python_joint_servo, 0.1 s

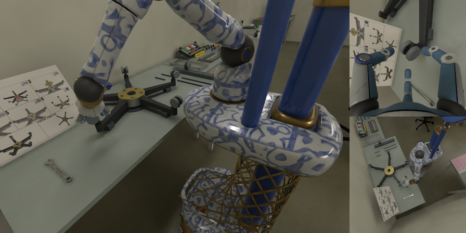R joints -57 47 3 97 -71 53 -46, 486 362 935, 71 -24 -67, -62 24 -75, 66, tips 0 -41 146, 36 20 146, -35 21 147. Torso joints 576. Base. Camera -131 635 1296, 49 -66 -56, -82 -58 -3
arm.servo_j([-0.998, 0.816, 0.055, 1.691, -1.243, 0.928, -0.806])
arm.gripper.move(0.066)
arm.move_thumb(0.000, -0.041, 0.146)
arm.move_index(0.036, 0.020, 0.146)
arm.move_middle(-0.035, 0.021, 0.147)
torso.move(0.576)
base.move(0.000, 0.000, 0.000)

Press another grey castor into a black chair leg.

arm.servo_j([-0.726, 0.754, 0.225, 1.587, -0.899, 0.843, -1.082])
arm.move_thumb(0.000, -0.042, 0.146)
arm.move_index(0.035, 0.020, 0.146)
